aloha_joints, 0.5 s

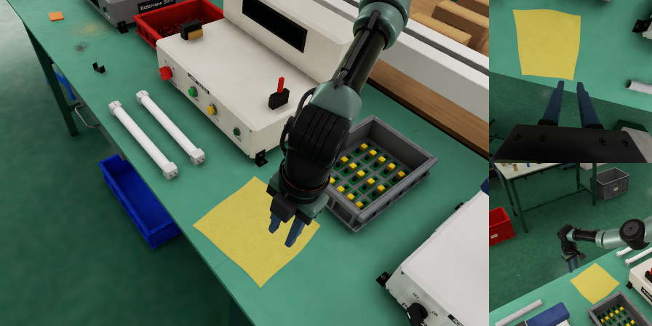R joints -20 58 82 41 -66 -72 14, 570 -39 147, -4 -6 -100, 59 80 -7, 25. Torso joints 833. Camera 910 -89 696, -66 -5 -75, -12 99 5
[-0.353, 1.011, 1.424, 0.721, -1.154, -1.260, 0.249, 0.32, 0.833]

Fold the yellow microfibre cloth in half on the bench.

[-0.356, 1.011, 1.426, 0.728, -1.152, -1.259, 0.245, 0.32, 0.787]
